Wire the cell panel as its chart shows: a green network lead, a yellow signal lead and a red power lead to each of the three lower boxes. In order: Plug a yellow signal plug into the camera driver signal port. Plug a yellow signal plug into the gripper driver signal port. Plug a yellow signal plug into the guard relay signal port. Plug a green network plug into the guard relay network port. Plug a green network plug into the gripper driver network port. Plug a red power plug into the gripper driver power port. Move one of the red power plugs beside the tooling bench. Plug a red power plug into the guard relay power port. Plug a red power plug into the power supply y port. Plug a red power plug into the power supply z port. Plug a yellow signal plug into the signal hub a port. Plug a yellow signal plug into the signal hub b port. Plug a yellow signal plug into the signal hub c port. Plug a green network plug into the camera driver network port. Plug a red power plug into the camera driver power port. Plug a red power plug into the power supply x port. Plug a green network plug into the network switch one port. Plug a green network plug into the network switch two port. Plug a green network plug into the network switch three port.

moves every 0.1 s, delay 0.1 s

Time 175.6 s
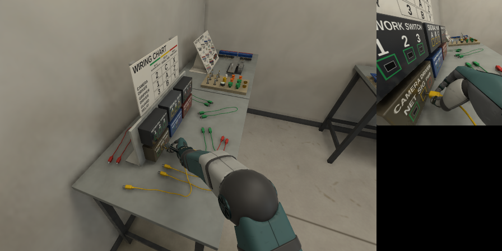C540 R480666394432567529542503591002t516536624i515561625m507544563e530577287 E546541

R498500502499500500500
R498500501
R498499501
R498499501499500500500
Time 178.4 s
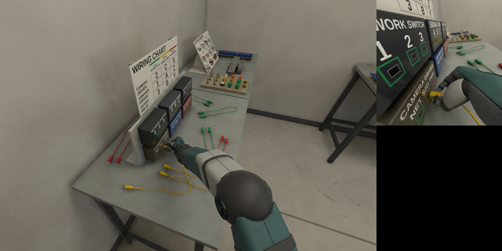C540 R476666396431567527543508590000t514537623i516561625m507545563e528579288 E546541

hold
R494500502499500500500
Rt509533483
R493500502
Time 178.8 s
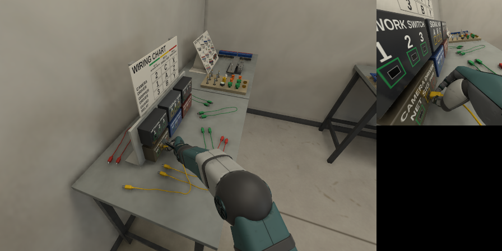C540 R476666396431568526543509590000t513537623i516561625m507545563e528579288 E546541

hold
R492500502
R499501500500500500500t506534482
hold
hold
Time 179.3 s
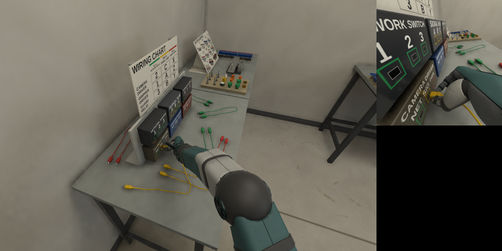C540 R476666396431568526543509590000t514537623i516561625m507545563e528579288 E546541

hold
R498500501
hold
R498500501499500500500
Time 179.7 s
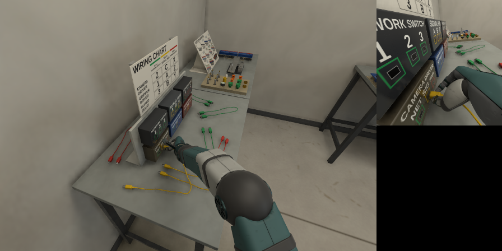C540 R477666396431568526543509590000t513537623i516561625m507545563e528579288 E546541

R498500500495502502500
R498500500491504503500
R498500500490505503500
R498500500491505503500
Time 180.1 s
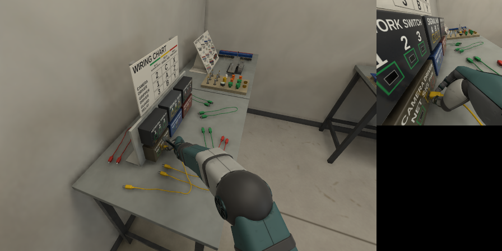C540 R477666396431568524546516587000t513537623i516561625m507545563e528579288 E546541

R497500499494503502500
R497500499496502501500
R495500499
R495500500498501501500
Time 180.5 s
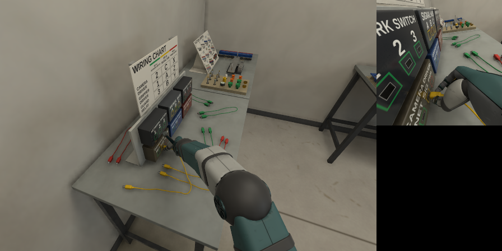C540 R476666396430568521550525583000t512538623i516561625m507545563e528580288 E546541

R495500500498501501500t509533482
R494500500498501501500
R494500501
R493500501
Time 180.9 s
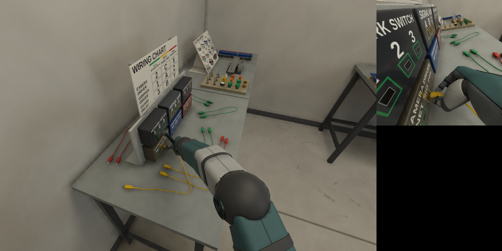C540 R476666396430568521551528581000t511538623i516561625m507545563e527580288 E546541

R493501501
R492501501
R493500501
R493499501
